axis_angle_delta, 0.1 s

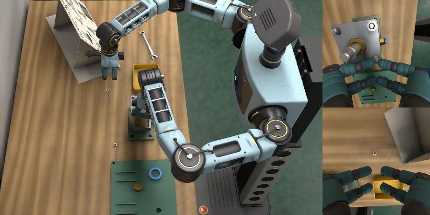R 568 -196 118, 1 0 -100, -6 -100 0, 14, tips 19 -15 109, 19 15 109, -19 15 109, -19 -15 109. L 432 21 148, 0 -1 -100, -99 13 0, 5, tips 19 10 108, 19 -11 108, -19 -6 108, -19 7 108. Base. Camera 497 816 1447, -7 -54 -84, -100 6 5

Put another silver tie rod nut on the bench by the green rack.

right position: -0.1 0.2 3.2; rotation: -0.01 0.05 -1.00 11.6; gripper: 1.5; thumb: 0.0 -0.1 0.0; index: 0.0 0.0 0.0; middle: 0.0 0.0 0.0; ring: 0.0 0.0 0.0
left position: -0.8 -0.1 0.0; rotation: 0.01 0.00 1.00 31.9; gripper: 0.1; thumb: 0.0 -0.2 -0.1; index: 0.0 0.3 -0.2; middle: 0.0 0.2 -0.2; ring: 0.0 -0.2 -0.1
base: 0.0 0.0 0.0
